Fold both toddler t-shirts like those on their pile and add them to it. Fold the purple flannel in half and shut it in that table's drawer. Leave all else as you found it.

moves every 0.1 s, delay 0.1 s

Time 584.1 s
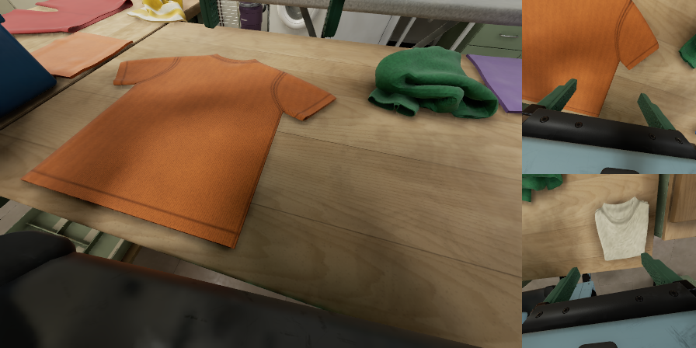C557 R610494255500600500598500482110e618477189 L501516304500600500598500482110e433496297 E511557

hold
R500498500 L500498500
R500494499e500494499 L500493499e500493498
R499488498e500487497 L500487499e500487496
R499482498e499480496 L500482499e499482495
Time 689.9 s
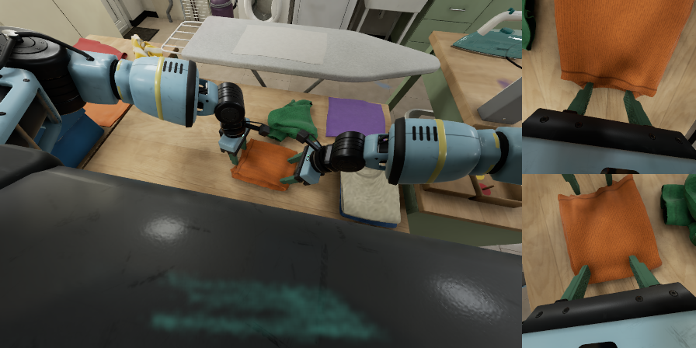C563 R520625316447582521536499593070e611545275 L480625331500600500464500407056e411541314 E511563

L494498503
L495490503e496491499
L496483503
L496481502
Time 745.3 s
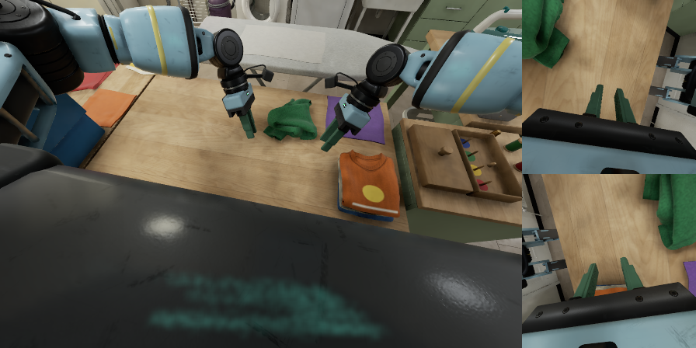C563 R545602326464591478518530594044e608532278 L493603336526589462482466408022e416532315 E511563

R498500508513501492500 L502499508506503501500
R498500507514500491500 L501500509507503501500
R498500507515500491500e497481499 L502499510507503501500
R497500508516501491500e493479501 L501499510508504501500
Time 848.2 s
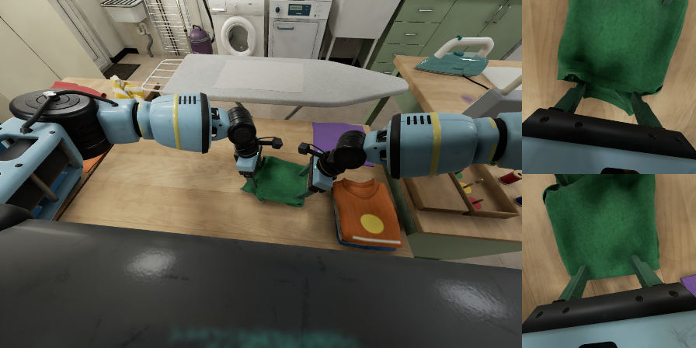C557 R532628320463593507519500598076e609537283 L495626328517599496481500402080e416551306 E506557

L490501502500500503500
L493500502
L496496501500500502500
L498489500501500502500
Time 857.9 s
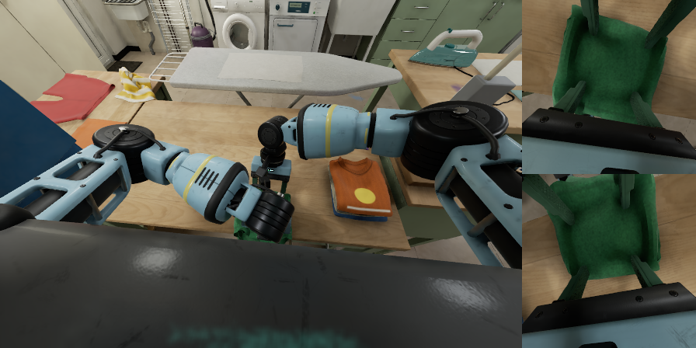C557 R505628310495593463401500513076e571549297 L502627287497597525599506488080e433567305 E506557

R495501491500494500500 L499500492499494500500
R497501495 L500501495499496500500
R499501498500499500500
hold
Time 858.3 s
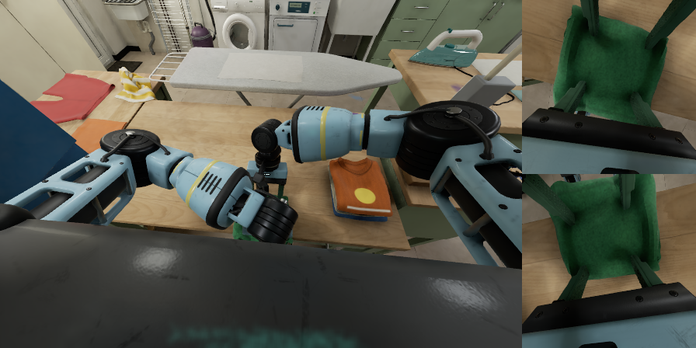C557 R503628307498593463400500505076e569549297 L502627285495597524600507495080e435570304 E506557

R500501500
hold
hold
R500501499
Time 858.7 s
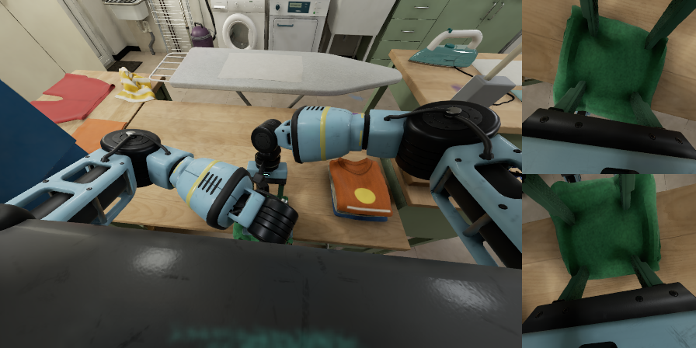C557 R503628307498593463400500505076e569549297 L502627285495597524600507495080e435570304 E506557

R500501497 L499500498
R500501496 L499501497
R500501496 L500501496
R500501497 L500501496
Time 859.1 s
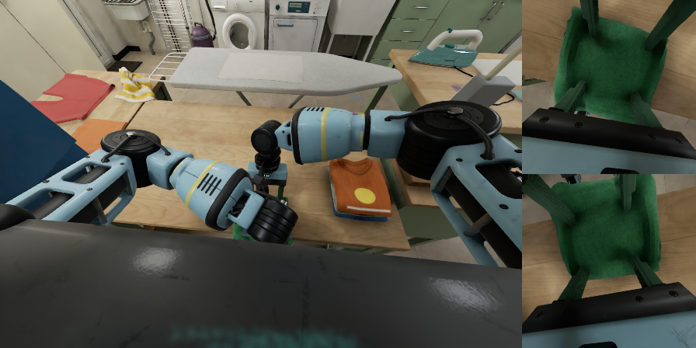C557 R503628306498593463400499505076e570549297 L502627284495597524600507495080e435570304 E506557

R500501498 L500500497
L500500498
R500501499
hold
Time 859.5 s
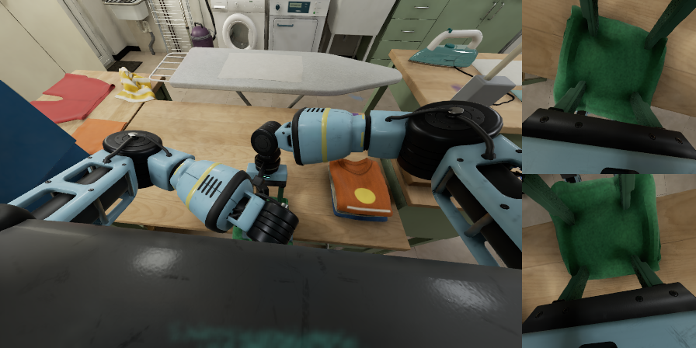C557 R503628305498593463400500505076e570549297 L502627283495597524600507495080e435570303 E506557

hold
hold
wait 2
R500496500500500500514 L500497500500500500510
R500492500 L500492500
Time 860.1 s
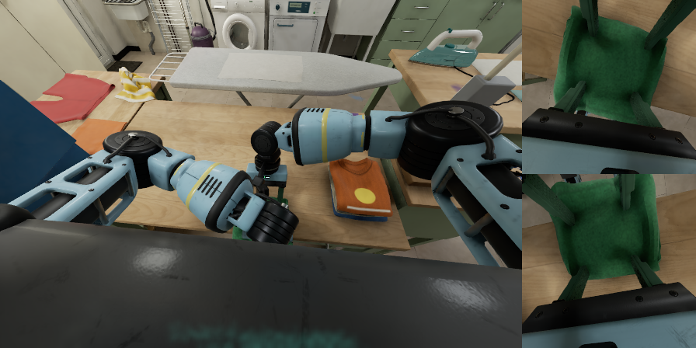C557 R503628305498593463400500505076e570549297 L502627283495597524600507495080e435570303 E506557

R500489501 L500489500e503489504
R500487501 L500488500e503484506
R500487501500502499500 L500488500500502500500e502483506
R500490500500505499500 L499490500500505500500e499484505
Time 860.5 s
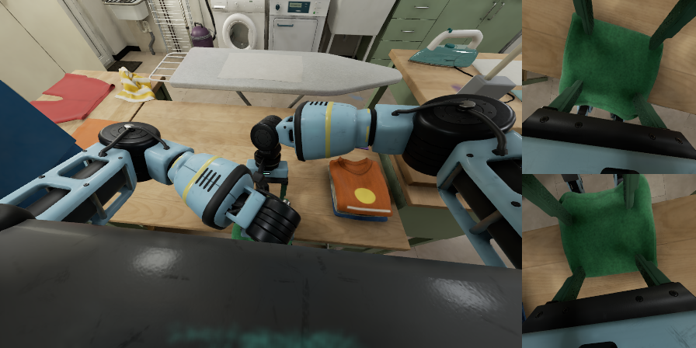C557 R503623305498593463400500505090e571547297 L502622282495597524600507495090e436566305 E506557

R501492499501510500500 L498492501499510499500e494486504
R503493499501514500500 L497493502498514498500
R504494499501516500500e515491498 L496494502498515498500
R506493498501516500500 L495494501499516499500
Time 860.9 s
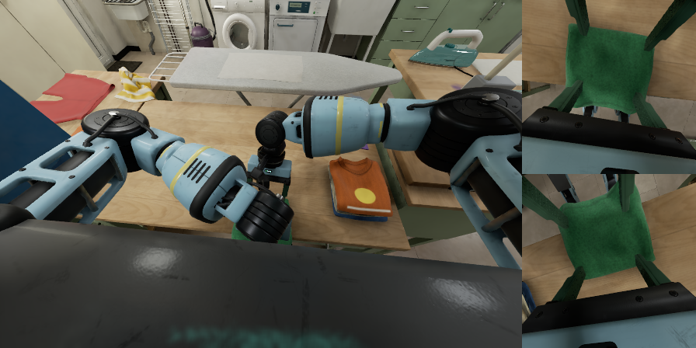C557 R503619305492593465402500522090e575544297 L501618283501597523598505478090e433560307 E506557

R508493497501515500500 L493495502499516499500
R508494496502515500500 L492495502498515498500
R508494496502516499500 L492495503498515498500e477497498
R509495496501516499500 L491496503498516499500e477498497
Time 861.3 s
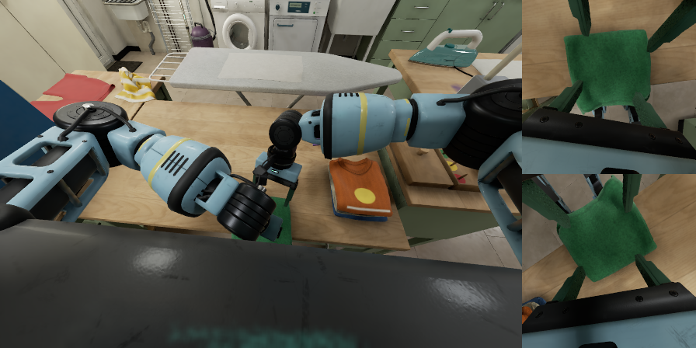C557 R507617303485594470410499544090e582540295 L498616284508598520590501456090e425557307 E506557

R509496496501515500500 L491497503498516499500e478495497
R509496495501515500500 L492496503499515498500
R508496495501516500500e515490494 L492497502499515498500
R506496495502516500500 L492497502498516499500
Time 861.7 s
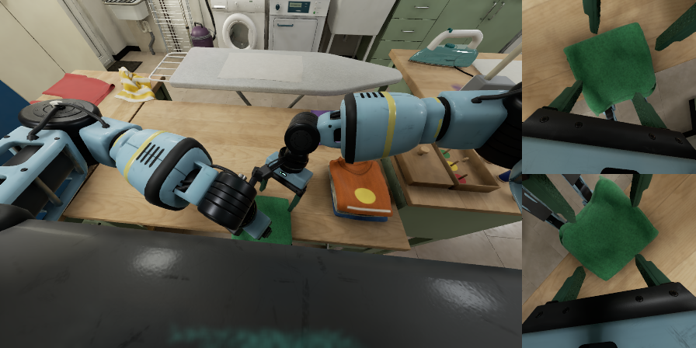C557 R511614301479595476423499564090e590537293 L494614285514598515577499436090e416554305 E506557

R506497495501516499500 L492497502499516499500
R506498495500516498500 L492497503500516500500
R506497495500517498500 L492497502500517500500
R505497494500517499500e509489495 L493497503500518500500
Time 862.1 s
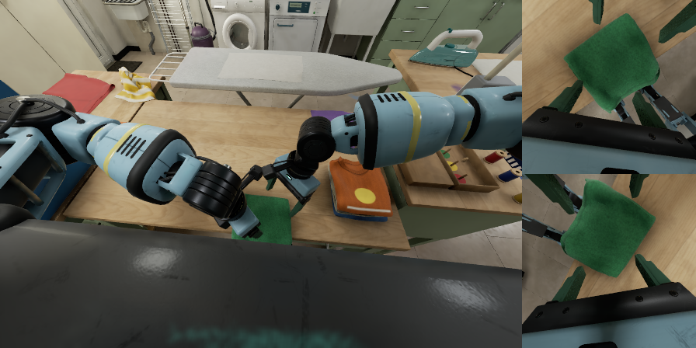C557 R513613299476596484441499581090e596533290 L490613286518598510559497419090e408551304 E506557

R506497494500518499500 L493498503501518500500
R507497494500518498500 L492498503501518500500
R506498494500518498500 L492498502500518501500
R505498494500518498500 L493498503501518500500e491491496
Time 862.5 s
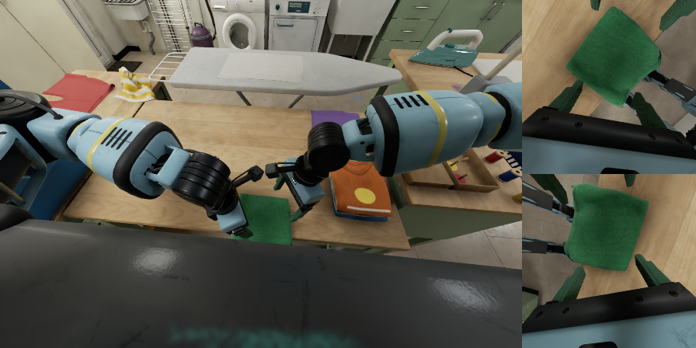C557 R516612297474596491465500594090e599529288 L487612287520598505534498406090e402548302 E506557

R505498494500517499500 L493498503501517500500e491490496
R505498494500516499500 L493498502500516500500
R505498494500515498500 L494499502500515500500
R504499494500514498500 L495500502501514500500
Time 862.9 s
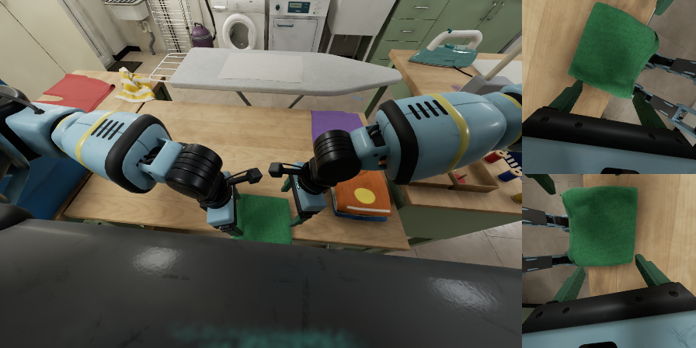C557 R518611294475597498490500600090e601526287 L484611288521598501509499400090e398545300 E506557

R503499495500512499500 L496499501501512501500
R502499496500510499500e499495500 L496499501500510501500
R501500498500506500500
R500500499500502500500
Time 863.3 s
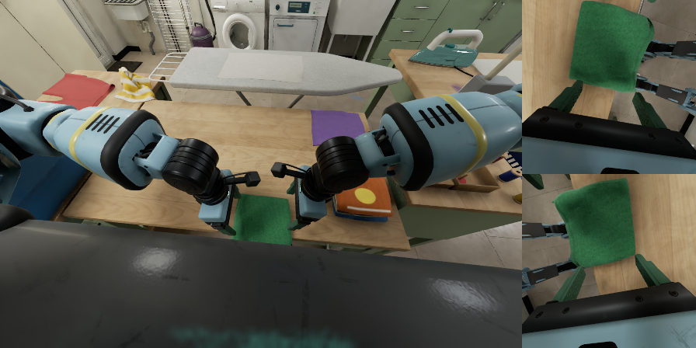C557 R519610292476597502507500600090e602523286 L482610288520598498493499400090e396543299 E506557

hold
L500500500500500500500
hold
hold
B493500500
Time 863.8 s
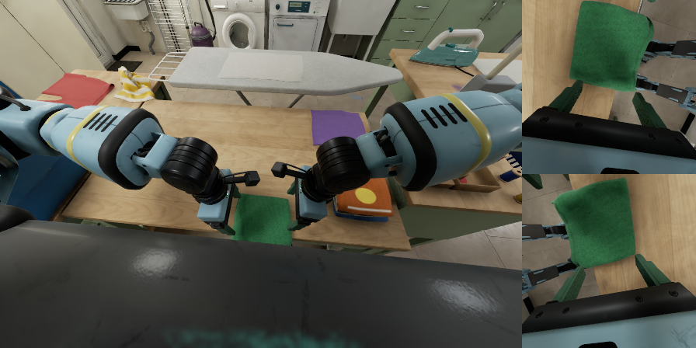C557 R519610292476597502508500600090e602523286 L482610288520598498492499400090e395543299 E506557

B482500501
B469500502
L500499496 B457499502
B448499502
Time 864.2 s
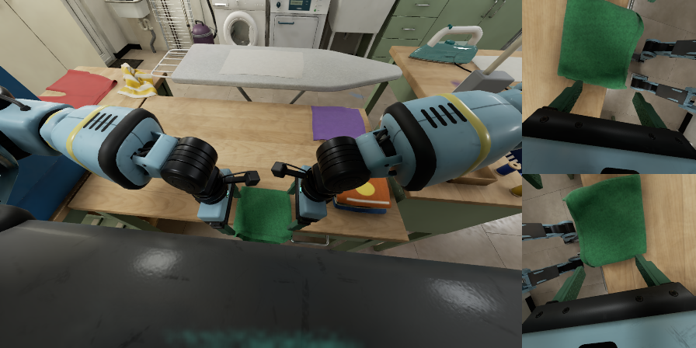C558 R519610291476597502508500600090e602523287 L482610288520598498492499400090e396543300 E506557

B441499502
B438500503
B437500503
B440499503
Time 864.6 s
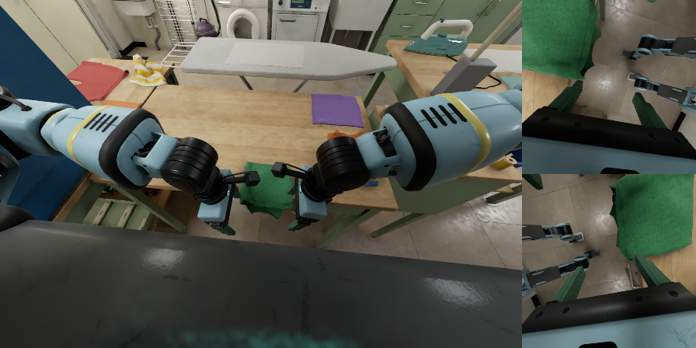C557 R519610292476597502508500600090e602523289 L482610288520598498493499400090e396543302 E506557

B444499502
B451499502
B461500502
B473500501
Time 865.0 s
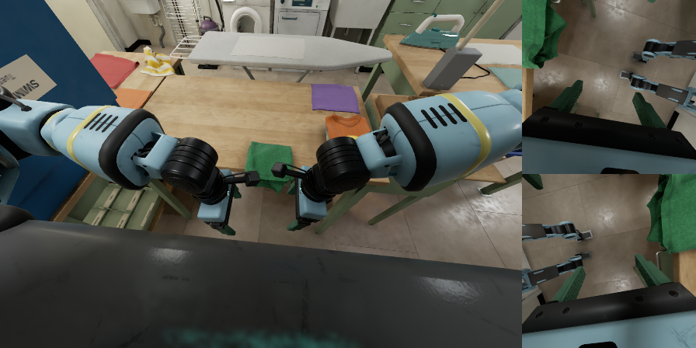C557 R519610292476597502508499600090e602523289 L482610288520598498493500400090e396543302 E506557

B486500500
hold
hold
hold
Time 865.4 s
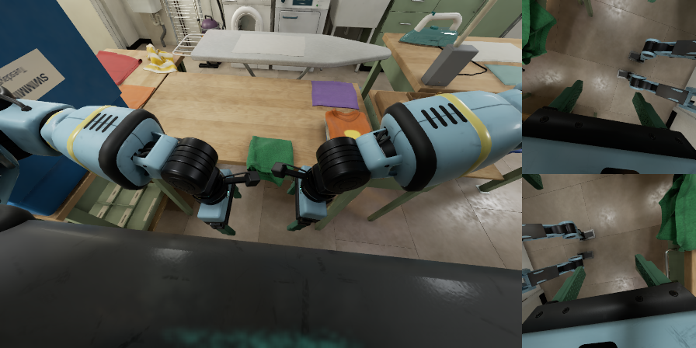C557 R519610292476597502508500600090e602523286 L482610288520598498493500400090e395543299 E506557

hold
hold
hold
hold
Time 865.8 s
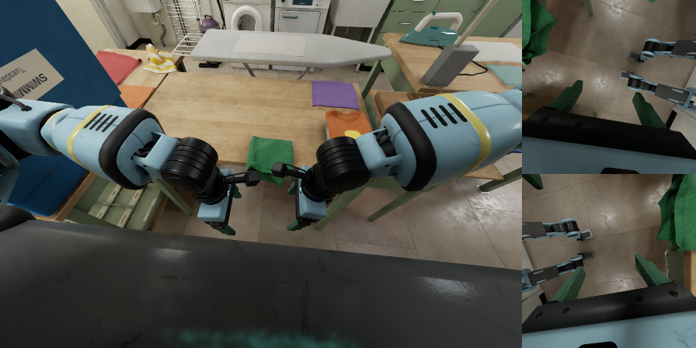C557 R519610292476597502508500600090e602523286 L482610288520598498492499400090e396543299 E506557

R500502501504500500510 L501502502504500499510
R501504501509500500500 L501503503508501498500
R501505501512499501500 L502505504511501497500
R501506503513499501500 L503507505513501496500
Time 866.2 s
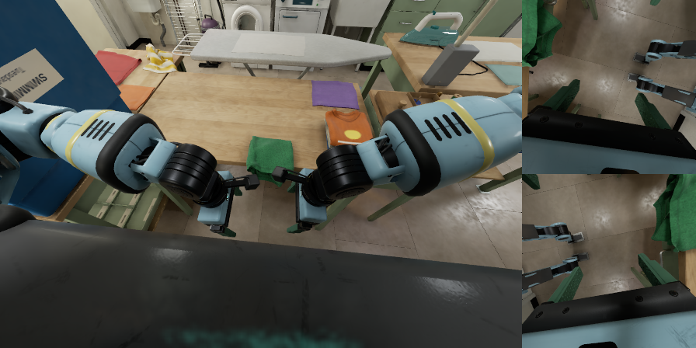C557 R520611292476596511508491599100e602523286 L482611289522597506492508401100e396544299 E506557

R502508504514500500500 L504508507515502496500
R502509505516500500500 L504508508516502496500
R501509506517499501500 L504508509516501495500
R502509506518499501500 L504509510517501495500
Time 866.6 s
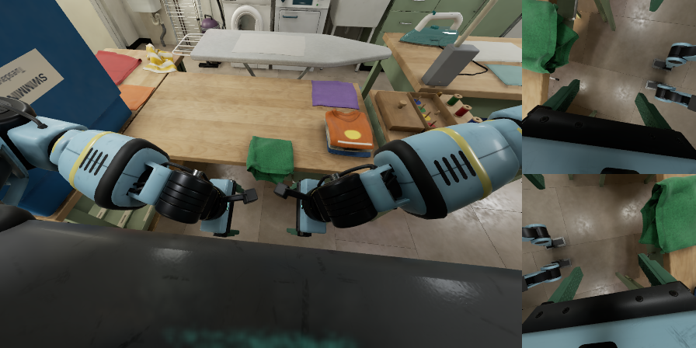C557 R520615294475592531507469595100e602529286 L484615292528592526490530405100e396548298 E506557

R502509507518500501500e498523503 L503510511517502495500
R501509508518500501500 L504510511517502495500
R501509508518499501500 L504509512518502495500e500519495
R501509508518499501500e502535497 L504509512517501495500e501518494
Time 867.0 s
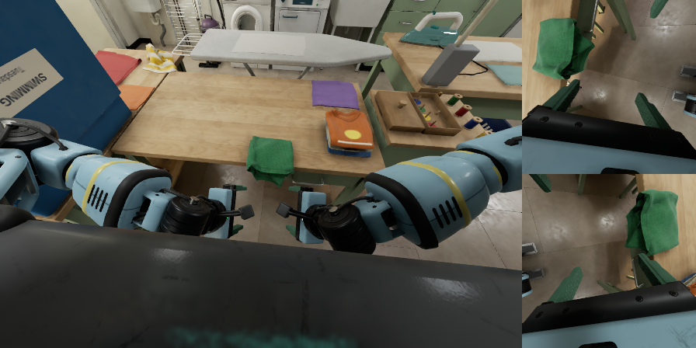C557 R521618297473580554507446584100e602539287 L486619297536580548491554416100e395557296 E506557

R501509509517500500500e503540493 L503510513517501496500e501519494
R501511510517500499500e503541492 L503510514517501497500
R501510513517500499500e503538490 L503510516517500498500
R501511516518500498500e502537488 L503511518518500498500
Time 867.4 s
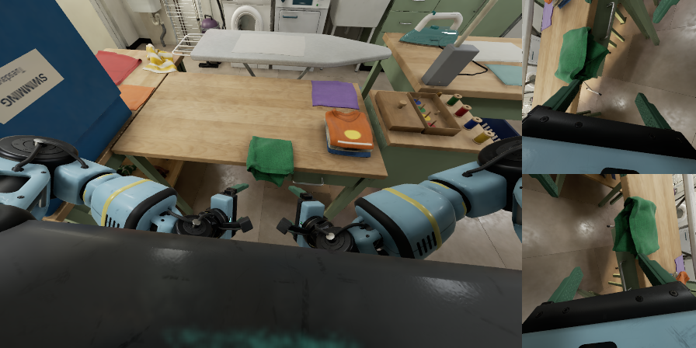C557 R521623301473563572506426567100e602555285 L487623303540564566494574433100e396565294 E506557

R501511518518500498500e501534487 L503511519518500498500
R501512518518500499500e500531486 L502511520518500498500
R501511518517500499500e500528486 L503510519517500498500
R500509517516500498500e500526486 L503509517515500498500
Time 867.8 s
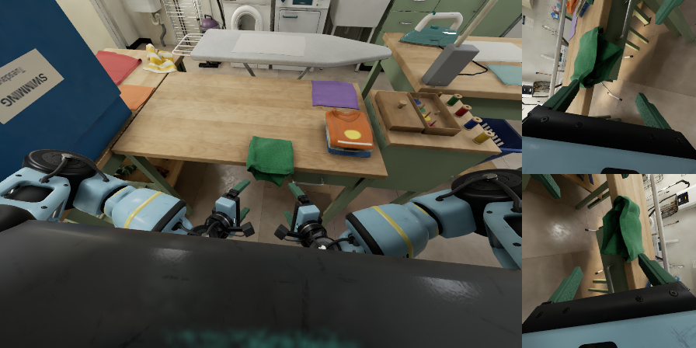C557 R522628309474543587505411545100e603570280 L488628311542543580496589455100e399573292 E506557

R500508515514500498500e499523488 L502509515513500499500
R500506512511499499500e498515493 L502507512511500499500
R499503507506499500500 L501504507506500499500
R499501503502500500500
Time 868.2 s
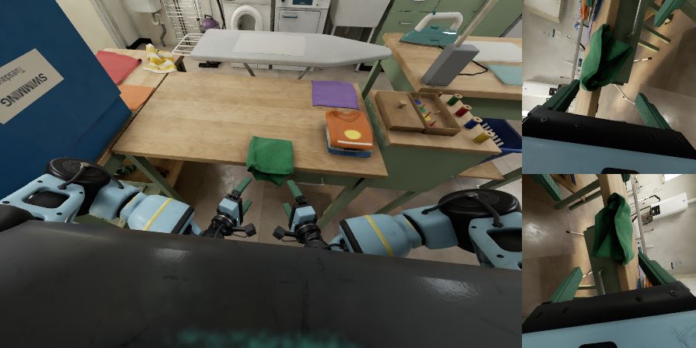C557 R522631314475526593502404528100e602579275 L489632317542527587497596471100e402578291 E506557

hold
R500500499 L500500500500500500500
R501500500 L500500501
R502501504 L500500504501500500500
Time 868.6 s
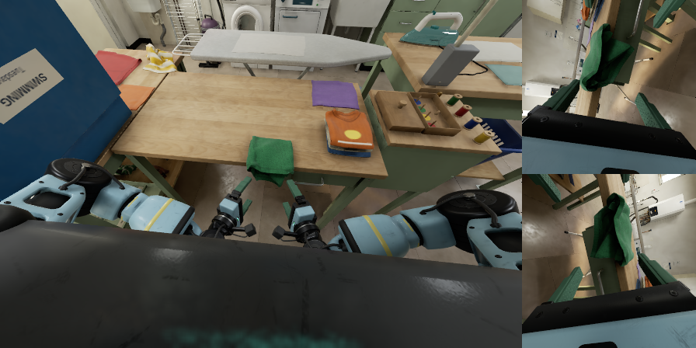C557 R522631315475525593502404527100e602580275 L489632317542526587498596472100e402579291 E506557

R503501509501500500500 L500499509
R504501513502500500500 L501499513502500500500
R505501515502500500500 L501499514502500500500
R506502516502500500500 L500500515502500500500
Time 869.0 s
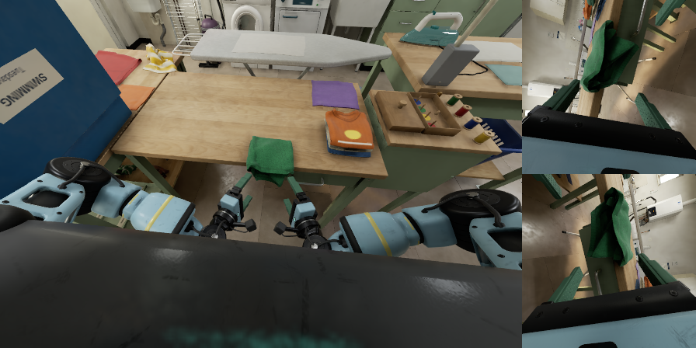C557 R523631319475524594502403525100e602579275 L489632322542524587498597474100e403578291 E506557

R506502517502500499500 L499500516502500500500
R504501517502500499500e498495504 L499500516502500500500
R503500516502500500500e497495505 L500499516502500499500
R501500514502500500500 L500498515502500499500
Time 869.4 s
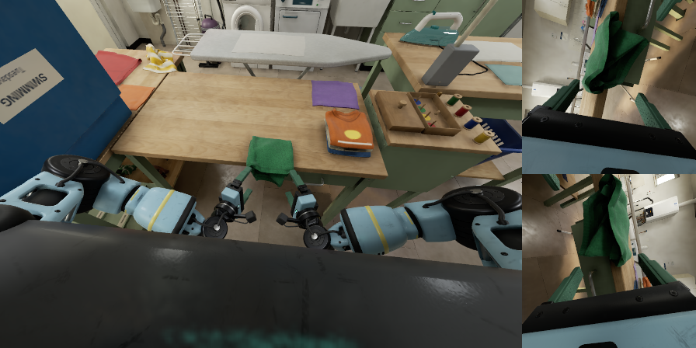C557 R525632326475521595502402522100e603578276 L489632329542522588498597477100e403577292 E506557

R500500513502500500500 L501498514502500500500e503495504
R499499513 L501499513e504495505
R498499513501500500500 L503500512501500500500
R496500512501500500500 L504500511501500500500
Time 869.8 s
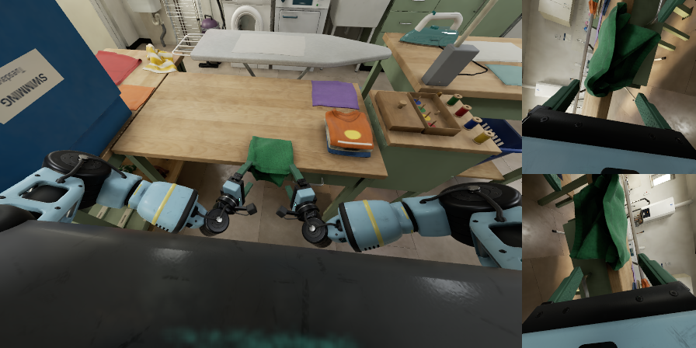C557 R525632332475519595502402520100e601576277 L490631335542519588498598479100e404575294 E506557

R496499512 L505498511501500500500
R497500510501500500500 L505500510501500500500
R497499509 L505500510
R496499507501500500500 L505500508501500500500
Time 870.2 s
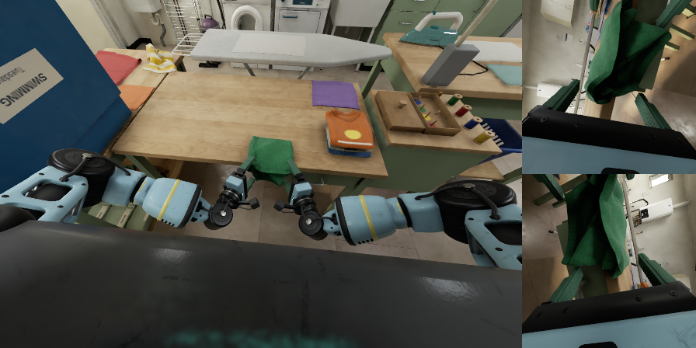C557 R523632337475517595502402518100e599577278 L492631339542518589498598481100e406575295 E506557

R497499506 L504499506
L502500503
hold
R500500500
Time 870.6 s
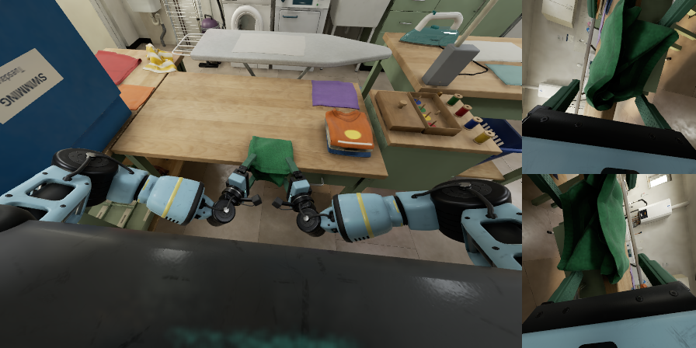C557 R522631339475516595502402517100e598577279 L493631342542517589498598482100e407576295 E506557

hold
R500500500500500500492 L500500500500500500492
R500499500
R499498500500500500492 L500499499500500500492
R499496500e499496503 L500498499500500500492
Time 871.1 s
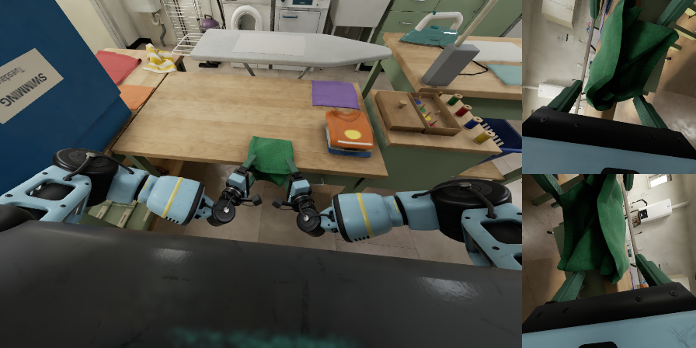C557 R522631339475516595502402517087e598577279 L493630342542517589498598482088e407576295 E506557

R499496499500500500492e499495503 L500497500500500500492
R499496499 L500498500500500500492
R499496500500500500492 L501498499500500500492
R499496500 L500499498500500500492
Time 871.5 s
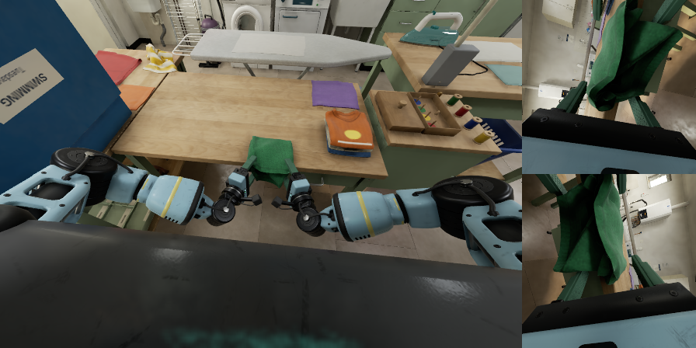C557 R522630339475516595502402517072e598575280 L493630341543517589498598482072e407575295 E506557

R500497500500500500492 L500499499500500500492
R500498500 L500499500500500500492
R500499500500500500492 L500499500500500500492
L500500500500500500492
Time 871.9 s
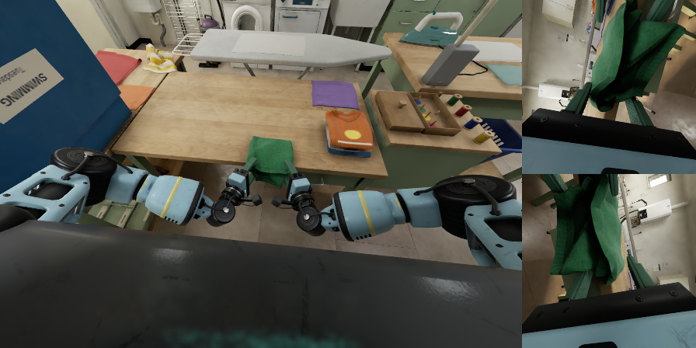C557 R522628339475516595502402517056e598575280 L493629341543517589498598482056e407575295 E506557

R500500500500500500492 L500501500500500500492
L500500500500500500492
R500500500500500500492 L500500500500500500492
L500500500500500500492
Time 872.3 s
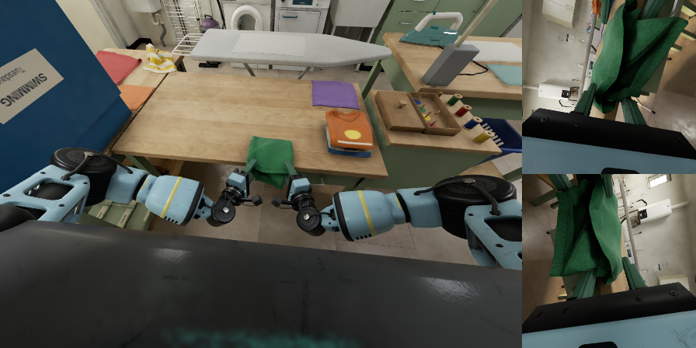C557 R522628339475516595502402517040e598575280 L493629341542517589498598482040e407575295 E506557

R500500500500500500492 L500500500500500500492
L500500500500500500492
R500500500500500500492 L500500500500500500492
L500500500500500500492
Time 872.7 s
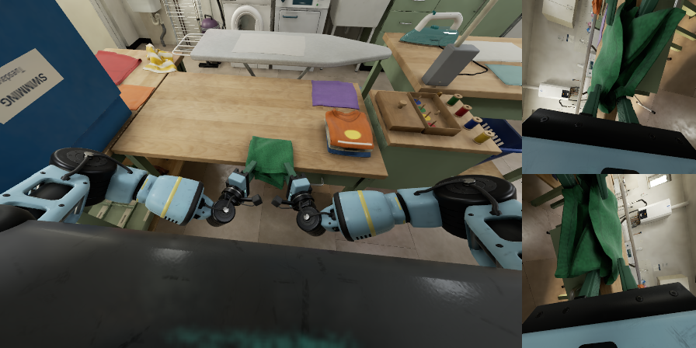C557 R522628339475516595502402517024e598575280 L493629341542517589498598482025e407575295 E506557

R500500500500500500492 L500500500500500500492
L500500500500500500492
R500500500500500500494 L500500500500500500493
L500501500500500500494
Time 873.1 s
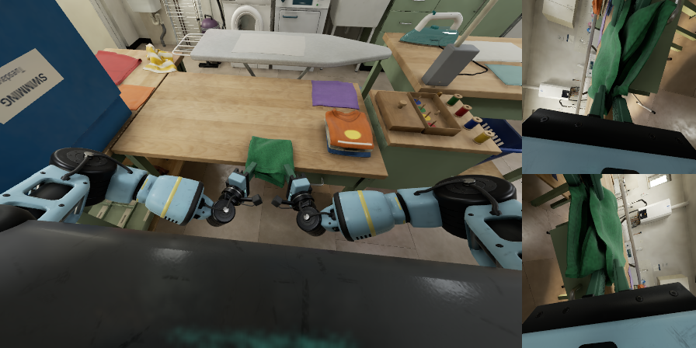C557 R522628339475516595502402517010e598575280 L493629341542517589499598482012e407575295 E506557

R500500501500500500496
L500502499500500500497
Le501497502
L500502499499500500497
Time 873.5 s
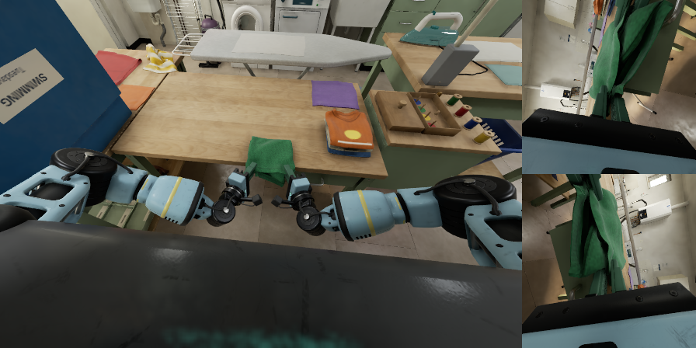C557 R522628339475516595502402517009e598575280 L493629341542516589499599483009e407575295 E506557

R500500500500500500497
L500502499499500500497
R500500500500500499497
hold
hold
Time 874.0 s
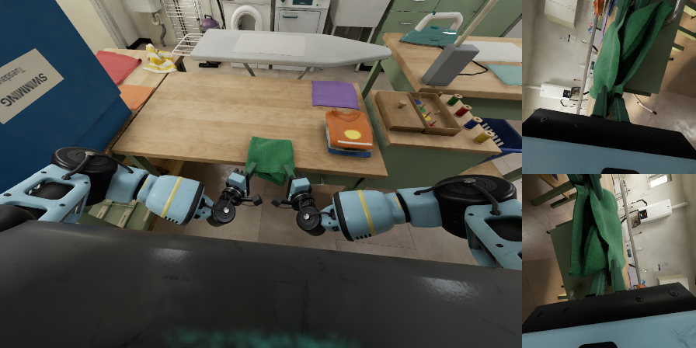C557 R522628339475517595501402517008e598575280 L493628341542516589499599483009e407575296 E506557

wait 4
R500493500495500501500 L499495500494500501500
R501485501489500502500 L499487500488500502500
R501479502486500502500 L500480501484500502497e489469508
R500477501484500501500 L501476502483500501500e492464510
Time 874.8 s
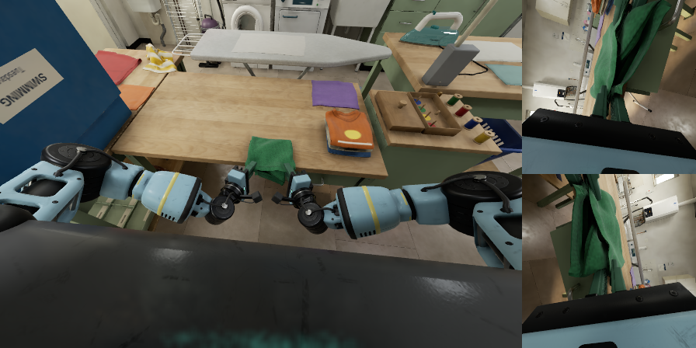C557 R522625339475524594503403525008e600571281 L493626341542524588498597475008e405571296 E506557

R500478502484500501500 L501476503484500501500
R500481503484500502500 L500479502484501502500
R501482504485500502500e505467505 L500480504485500502500
R500482504485500501500 L501481506485500502500
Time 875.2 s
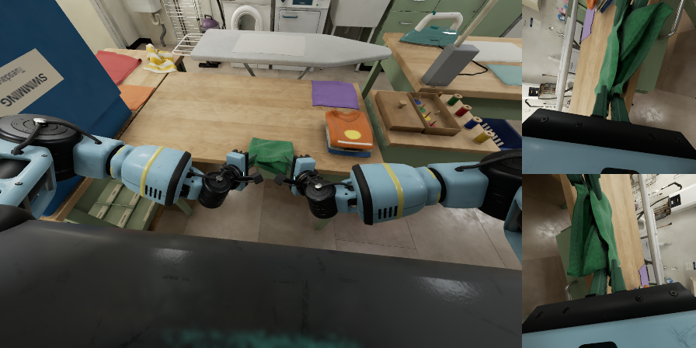C557 R522616340474544586505412547008e605558283 L493616342542545579495588452008e402556300 E506557

R500483505485500501500 L501482505485500501500
R500484505485500502500 L500482505485500501500
R500483504485500502500 L500482503485500502500
R500482502484500501500 L501481502485500502500
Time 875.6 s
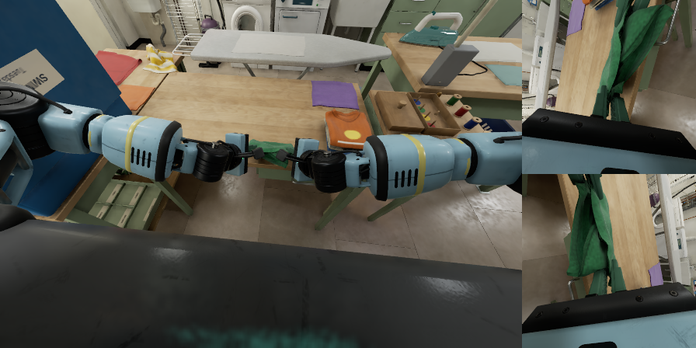C557 R522609342473561574506424565008e606545285 L493608344541562567494575434008e401543302 E506557

R500481500484500501500 L501480500484500502500e505461500
R500481500484500502500 L500480500484500502500e507461499
R500481500485500502500e495468499 L500480499484500502500e507465498
R501481500485500501500 L500481499484500501500e508470497
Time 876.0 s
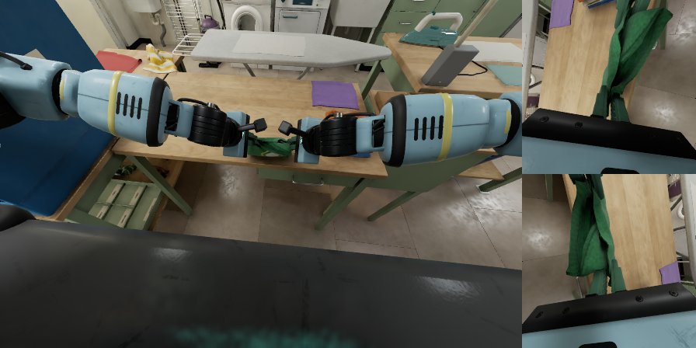C557 R522600343471576558508441580008e605530285 L494599345539576551492559419008e403526302 E506557

R500479500485500501500 L499479500485500501500e505476497
R500482499484500502500e497489499 L498480500485499502500e504485497
R500480499485500502500e496490500 L500479499485499502500e504491499
R500480496486500501500e497492500 L500480497486500501500e503493499
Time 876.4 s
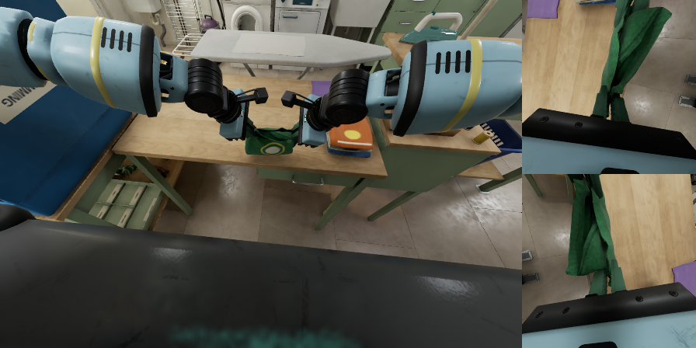C557 R522592343470586540508460591008e603521285 L493591345537587534491539408008e406517301 E506557

R498478490488500501500e499492499 L499478489488501501500
R496475483490500502500e501490497 L499473483490500501500
R497477477490500501500e502490495 L498477477490500501500e499493497
R498480474490500501500e503490495 L498480474490500501500e494494495
